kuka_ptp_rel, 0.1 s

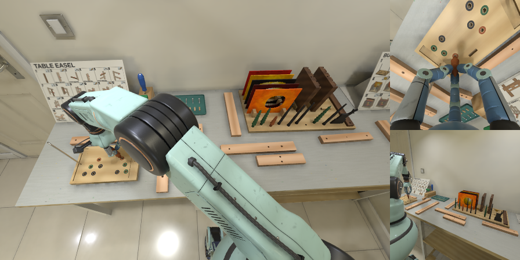R joints -57 56 61 -3 59 38, 335 560 121, -3 3 -100, 93 36 -1, 7, tips 0 -13 147, 12 6 147, -8 4 146. Torso joints 302. Base. Camera 40 213 742, 54 3 -84, 5 -100 0

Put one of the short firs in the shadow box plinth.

PTP_REL {A1 0.06, A2 0.32, A3 -0.40, A4 0.01, A5 0.08, A6 -0.07}
GRIP(0.0)
